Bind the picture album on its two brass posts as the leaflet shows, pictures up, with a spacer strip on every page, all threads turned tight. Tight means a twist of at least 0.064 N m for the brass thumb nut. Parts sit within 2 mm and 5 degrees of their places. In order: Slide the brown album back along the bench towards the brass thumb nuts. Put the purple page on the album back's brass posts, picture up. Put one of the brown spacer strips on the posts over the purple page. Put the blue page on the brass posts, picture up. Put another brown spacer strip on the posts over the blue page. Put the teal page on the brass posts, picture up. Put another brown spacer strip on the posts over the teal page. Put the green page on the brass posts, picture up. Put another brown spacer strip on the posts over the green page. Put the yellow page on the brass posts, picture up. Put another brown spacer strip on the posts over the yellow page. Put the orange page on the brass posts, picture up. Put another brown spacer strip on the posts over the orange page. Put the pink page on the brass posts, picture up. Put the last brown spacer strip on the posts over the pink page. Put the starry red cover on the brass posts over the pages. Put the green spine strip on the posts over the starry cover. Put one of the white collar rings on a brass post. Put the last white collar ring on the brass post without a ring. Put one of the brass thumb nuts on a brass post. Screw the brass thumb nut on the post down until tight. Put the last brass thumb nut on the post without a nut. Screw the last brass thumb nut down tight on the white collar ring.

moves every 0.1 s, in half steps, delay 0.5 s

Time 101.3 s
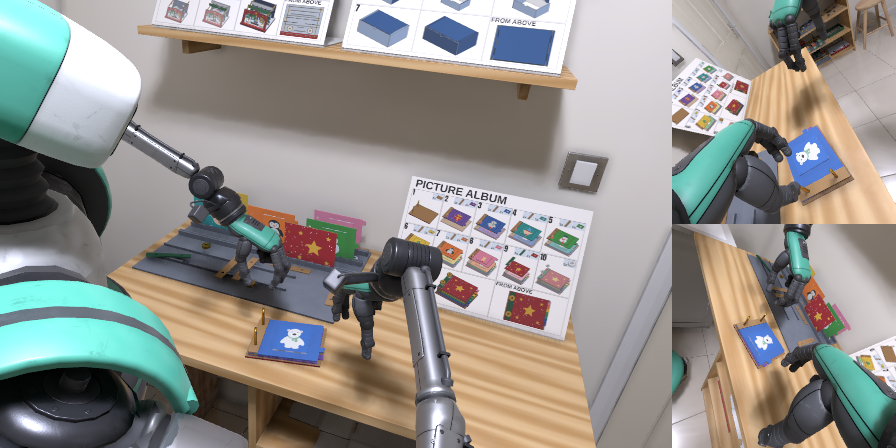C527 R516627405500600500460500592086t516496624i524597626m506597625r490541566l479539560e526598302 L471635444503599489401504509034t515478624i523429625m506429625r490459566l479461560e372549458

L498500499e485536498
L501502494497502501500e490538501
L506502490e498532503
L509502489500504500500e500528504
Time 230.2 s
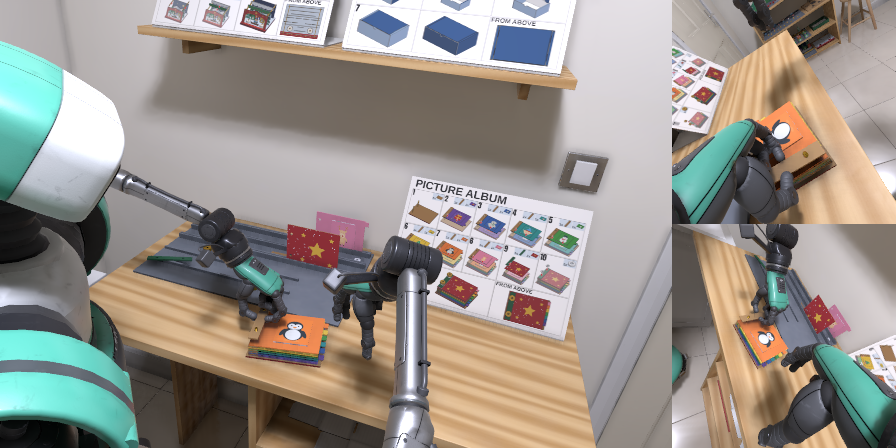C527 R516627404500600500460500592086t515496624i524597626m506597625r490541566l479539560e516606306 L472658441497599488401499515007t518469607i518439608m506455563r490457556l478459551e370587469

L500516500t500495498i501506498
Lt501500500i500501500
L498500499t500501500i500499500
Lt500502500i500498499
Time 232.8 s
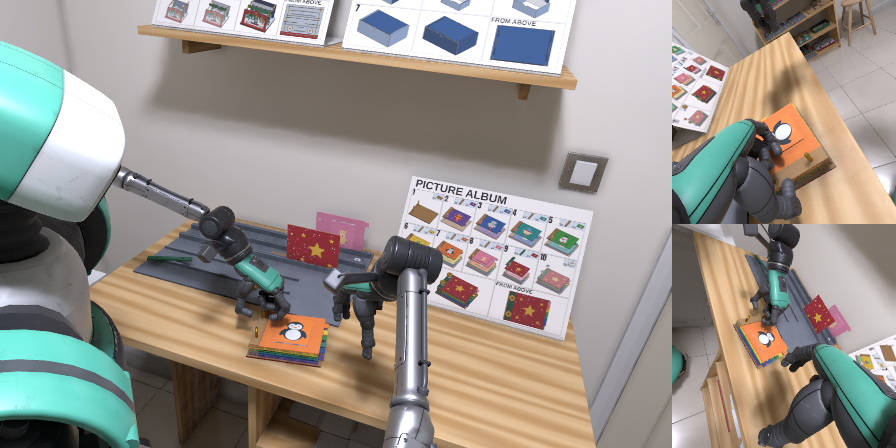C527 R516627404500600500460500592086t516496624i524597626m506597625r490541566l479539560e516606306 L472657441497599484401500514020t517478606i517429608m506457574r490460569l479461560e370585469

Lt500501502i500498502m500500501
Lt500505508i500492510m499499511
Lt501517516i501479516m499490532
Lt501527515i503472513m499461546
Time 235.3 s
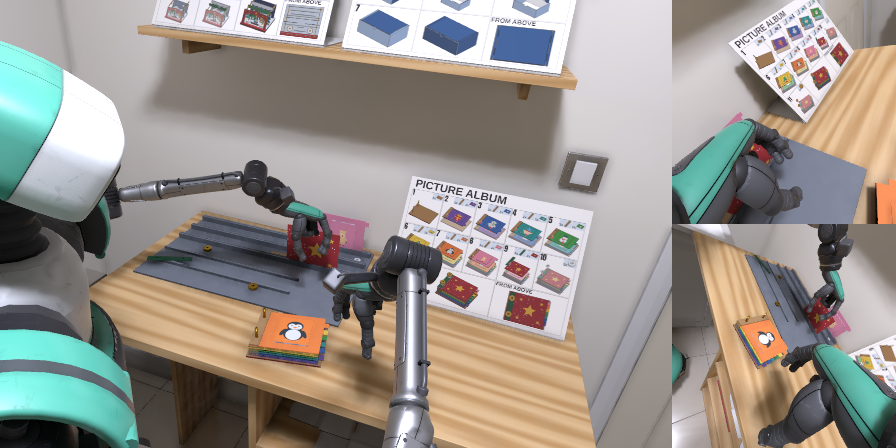C527 R516627404500600500460500592086t515496624i524597626m506597625r490541566l479539560e516606306 L498636483522596485421509439034t515483624i524433625m506433625r490460566l479461560e383607468

L547506605500474496500t501490498i499503499m500503499r500500498l500500498
L543512603502480497500t499500500i500499500m500499500r500501500l500501500
L535510589504486498500t500498500i500501500m500501500r500500499l500501500
L525508562503490499500t499503501i500497501m500497501r500500501l500500501
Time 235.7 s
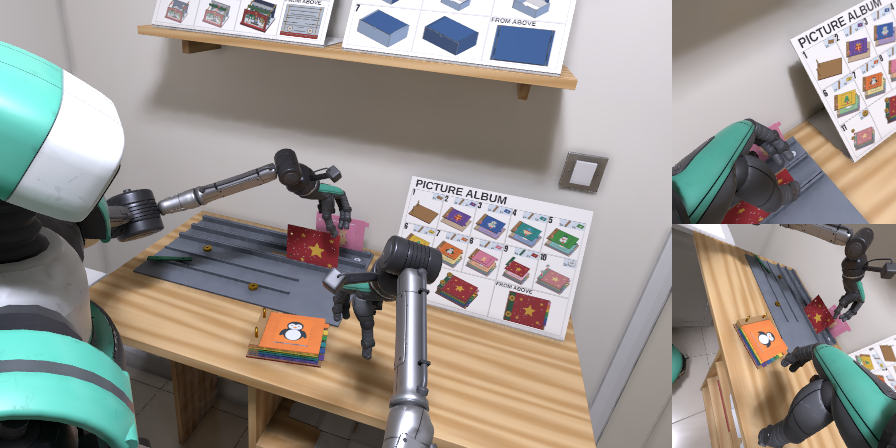C527 R516627404500600500460500592086t516496624i524597626m506597625r490541566l479539560e516606306 L512630504532594494453510412024t515476624i524437625m506436625r490460566l479461559e403614466

L514504536t500502501i500498501
L506500515
L500498504503498499500
hold
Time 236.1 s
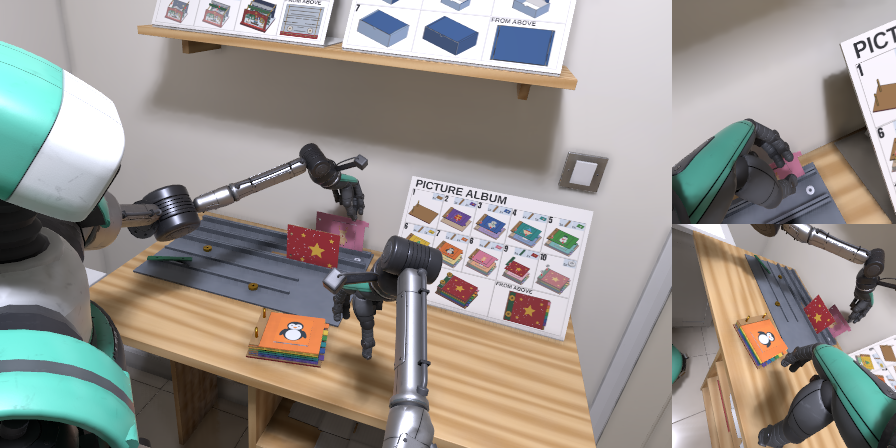C527 R516627404500600500460500592086t516496624i524597626m506597625r490541566l479539560e516606306 L522632526535593498469509405017t515469623i524437624m506437624r490460565l479461559e423610463

hold
L500506500
L500510500
L500520500501500498500
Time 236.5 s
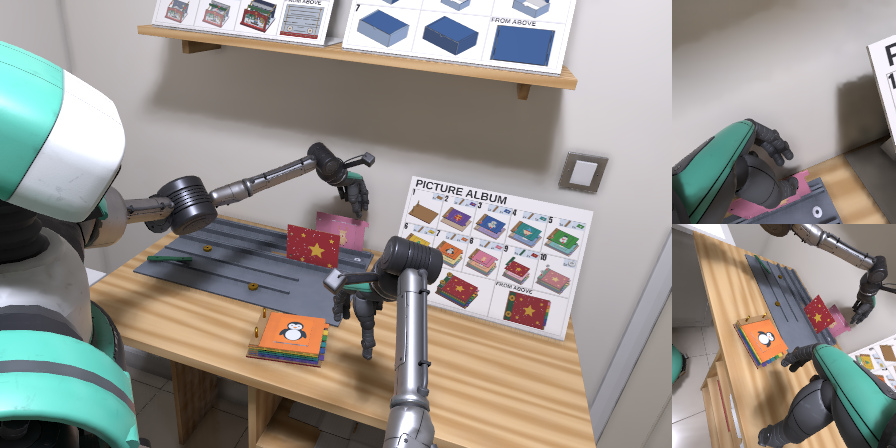C527 R516627404500600500460500592086t516496624i524597626m506597625r490541566l479539560e516606306 L525632533536593500472510404022t515472624i524435625m506435625r490460566l478461559e432604461

L500528500
L499532502501500498500
L499530502
L499522502501500498500
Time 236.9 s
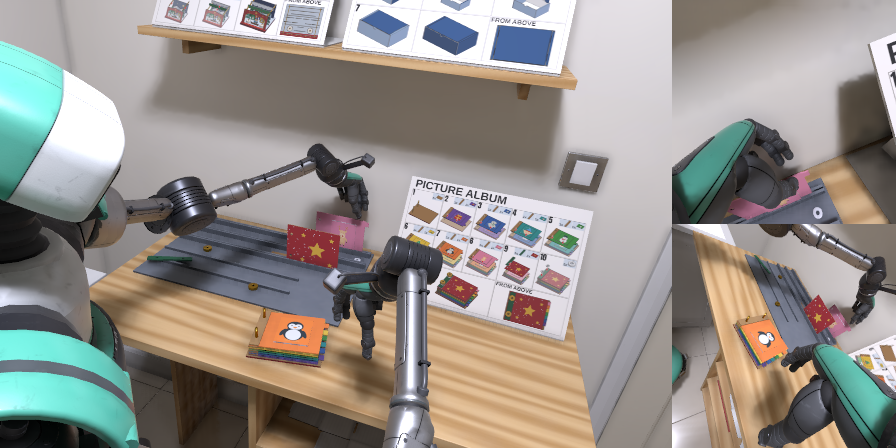C527 R516627404500600500460500592086t516496624i524597626m506597625r490541566l479539560e516606306 L525633533536593500473511404022t515472625i524435626m506435625r490460566l478461559e432604461

L500514500t500496500i500503500m500502500
L500506500t500494500i500505500m500505500
Lt500494500i500506500
Lt500495500i500506500m500505500
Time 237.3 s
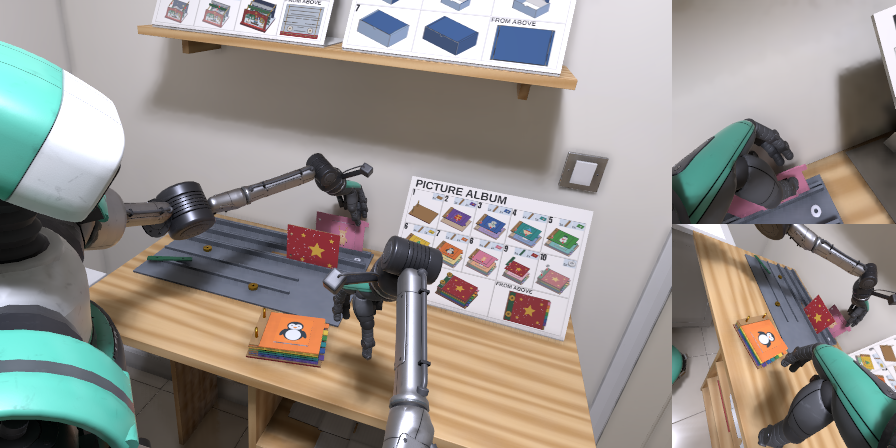C527 R516627404500600500460500592086t515496624i524597626m506597625r490541566l479539560e516606306 L525639533537593501473511404022t515472625i524435626m506435625r490460566l478461559e431607460

L500498500500498500500t500495500i500506500m500505500
Lt500495500i500506500m500505500
L498500499500502500500t500495500i500506500m500505500
L498500499500502500500t500495500m500505500
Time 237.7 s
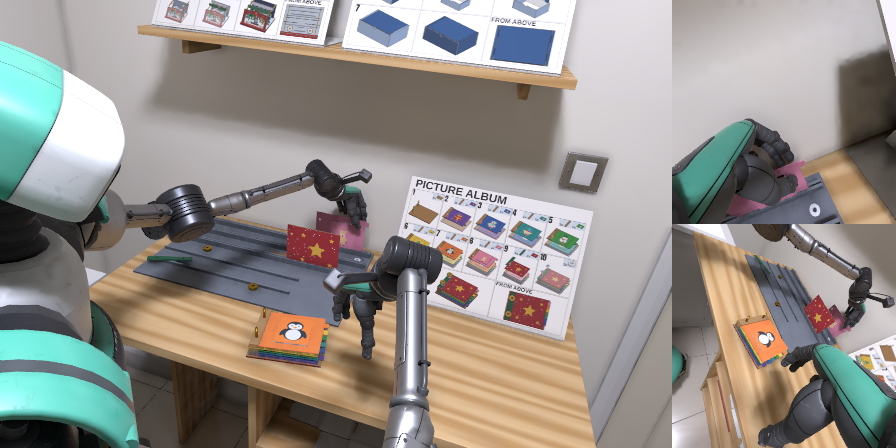C527 R516627404500600500460500592086t515496624i524597626m506597625r490541566l479539560e516606306 L525642534537593501473512404014t515468625i524439626m506438625r490460566l478461559e431608460

L500500500500498500500t500498499m500501500
L500500500t500492497i499505498m500502498r500500499l501500499
L500498500500500500500t501485494i498508496m500505496r500500497l501500497
L500492500t502481493i497509496m500507496
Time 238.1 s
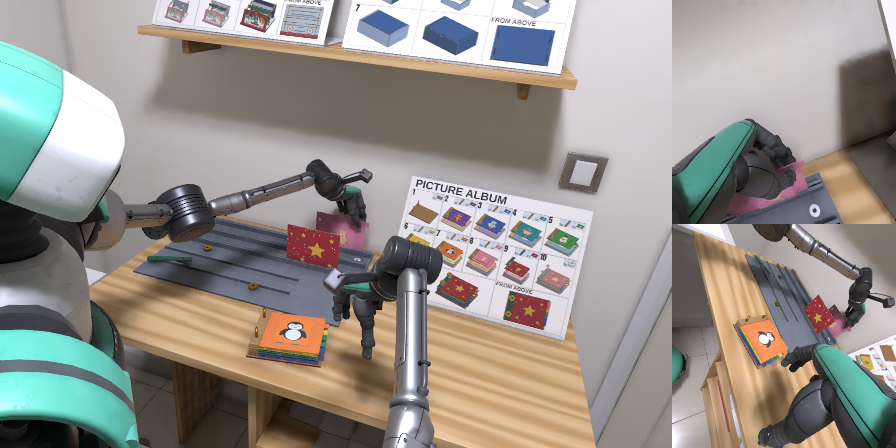C527 R516627404500600500460500592086t516496624i524597626m506597625r490541566l479539560e516606306 L525642534537593501474512404001t515462625i524446626m506444625r490460566l478461559e432608460

L500482500t502483493r500500497l501500497
L498468499i497510496r500500497
L498458499m499506497r500500497l500500498
L500458500r500500497l500500498
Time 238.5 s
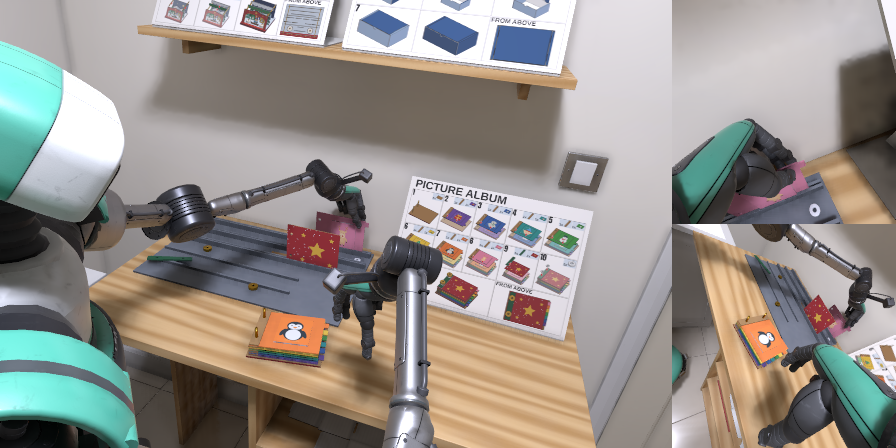C527 R516627404500600500460500592086t516496624i524597626m506597625r490541566l479539560e516606306 L525642533537593501474512404000t515460625i524447626m506446625r490460565l479461559e431608460

L500464500e499482506
L500480500r500499497l500499498
hold
hold
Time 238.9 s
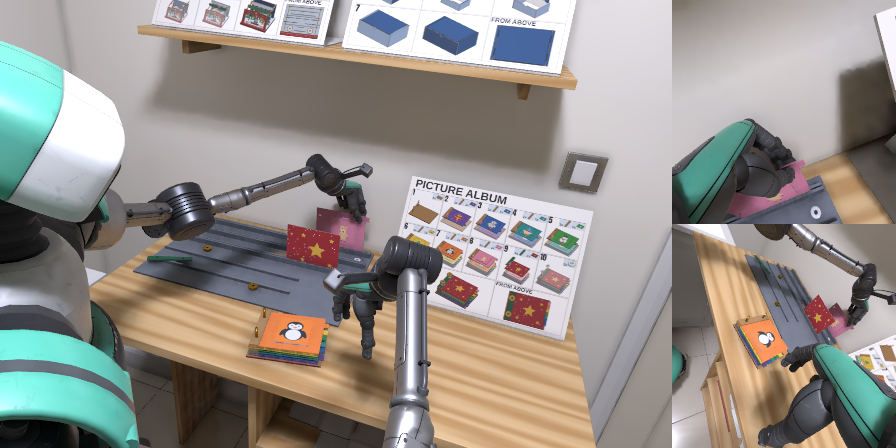C527 R516627404500600500460500592086t515496624i524597626m506597625r490541566l479539560e516606306 L525637534538593501474512404000t515459624i524447626m507447624r490460561l479461555e431607460

Lr499499499l500499499
L499496497
L496484486
L492468473r500499499l500499499
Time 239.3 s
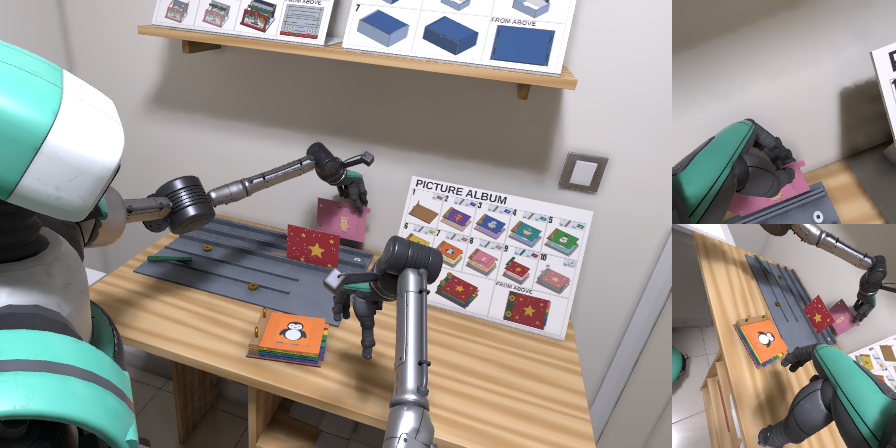C527 R516627404500600500460500592086t515496624i524597626m506597625r490541566l479539560e516606306 L525631534537593501474512404000t515459624i524447626m507447624r491460558l479460553e431604461

L486442451
L483422433
L481410420498500499500
L481408416
L478414416495500502500e487484511
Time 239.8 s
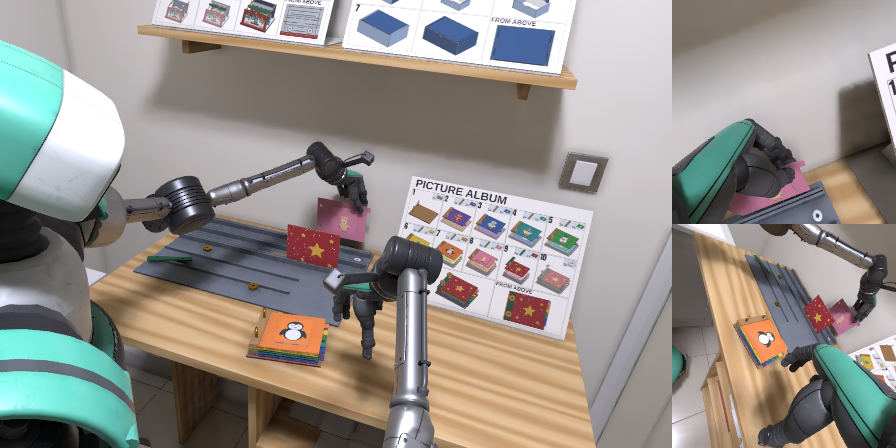C527 R516627404500600500460500592086t515496624i524597626m506597625r490541566l479539560e516606306 L525630532537593501474512404000t515459624i524447626m507447624r490459557l478459552e430604462

L480426417489502503500
L483464421472502505500
L485508425455500507500
L488546429442500509500
